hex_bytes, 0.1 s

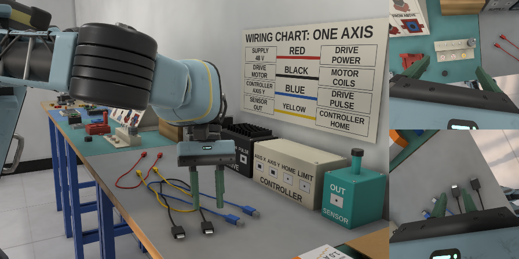R 26 292 651, 4 94 -34, -99 0 -13, 36. L -358 138 1365, 41 91 8, 18 0 -98, 110. Base. Camera 350, 0 22 98, 100 0 0

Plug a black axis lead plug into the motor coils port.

7C58098588087FF7EDACC800800800800800800000800800800
